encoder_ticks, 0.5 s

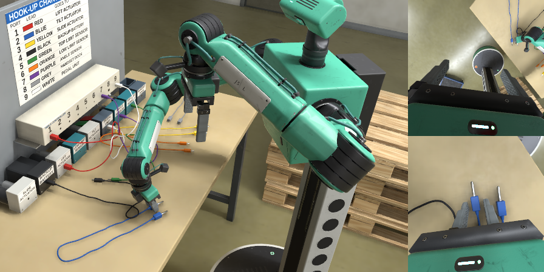R joints 67 16 -96 78 83 -89 -141, 530 -53 817, -30 -15 -94, -43 90 0, 32. L joints 131 52 -94 95 119 -115 49, 505 320 1403, 0 0 -100, 0 -100 0, 110. Torso joints 718. Base. Camera 752 1182 1968, -25 -79 -56, -96 25 8
2812,2229,955,2938,2988,1036,444,32,3535,2644,982,3131,3402,736,2602,110,718,0,0,2048

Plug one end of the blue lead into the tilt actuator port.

2812,2228,955,2937,2988,1036,444,0,3535,2644,982,3131,3402,736,2601,110,718,0,0,2048
